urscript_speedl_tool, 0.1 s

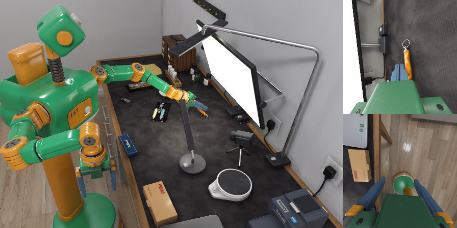R -200 726 561, -1 100 -1, -95 -1 -32, 80. L 214 884 1241, 82 55 18, -49 82 -29, 1. Camera 902, 2 60 80, 100 -4 0

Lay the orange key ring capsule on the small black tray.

speedl(in_tool([0.000, 0.000, 0.000, 0.00, 0.00, 0.00]), a=5) # right
rq_move(0) # right
speedl(in_tool([0.015, 0.017, -0.040, 0.04, 0.01, 0.00]), a=5) # left
rq_move(237) # left
